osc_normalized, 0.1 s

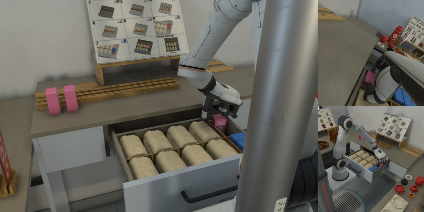R 537 -174 81, 15 -6 -99, 0 -100 7, 26, tips 23 34 156, 23 100 158, 9 62 95, -14 59 85, -30 57 77. Base. Camera -231 335 583, 85 -30 -44, -34 -94 -1

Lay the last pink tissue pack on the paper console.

[-0.001, -0.002, 0.030, 0.000, 0.000, 0.000, 0.66, 0.000, 0.000, 0.000, 0.006, -0.008, -0.003, 0.000, 0.003, -0.006, 0.001, 0.003, -0.012, -0.003, 0.003, -0.010, 0.000, 0.000, 0.000]
